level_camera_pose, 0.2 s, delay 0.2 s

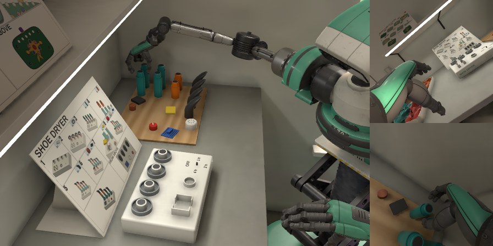R -184 682 1469, 0 100 0, -99 0 16, 53, tips 15 13 124, 24 81 125, 6 81 125, -10 41 66, -21 39 59. L 259 614 542, -59 79 18, 75 62 -23, 96, tips 15 12 123, 21 -106 124, 4 -106 125, -13 -107 122, -28 -104 102. Base. Camera 806, 0 54 84, 100 -1 0
R454670617500600500401500516053t500500500i500500500m500500500r500500500l500500500 L565654386441579518575562477096t500500500i500500500m500500500r500500500l500500500 B500500500

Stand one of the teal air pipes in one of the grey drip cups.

R454676617500600500401500516052l501499500
